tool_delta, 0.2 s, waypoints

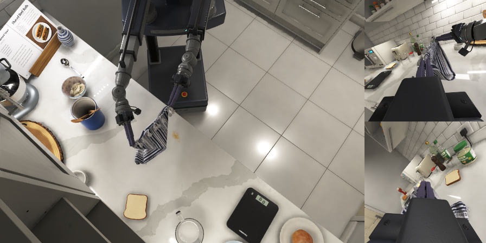R -224 1131 310, 30 8 -95, -61 79 -12, 2. L -55 1130 499, -37 8 -93, -90 22 37, 2. Camera 1343, 0 94 34, 100 0 0

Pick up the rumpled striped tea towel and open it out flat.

R507493500500500500498 L508498499500499500498
